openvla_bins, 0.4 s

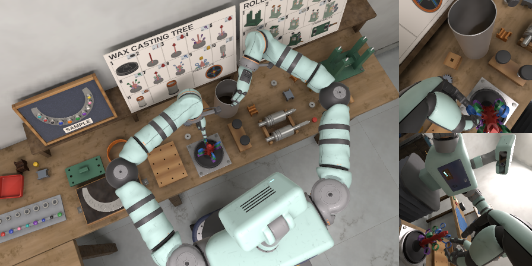R 116 -113 1183, -38 55 74, -18 74 -65, 18, tips 13 19 104, 13 61 106, 5 37 62. L 16 2 1238, 27 81 51, 15 49 -86, 9, tips 13 -24 105, 13 -55 105, 6 -37 59. Base. Camera 1337, 0 -28 -96

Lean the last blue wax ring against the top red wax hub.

128 128 128 128 128 128 56 128 128 128 128 128 128 128 128 128 129 134 132 119 130 120 0 128 128 128 128 128 128 128 128 128 128 128 128
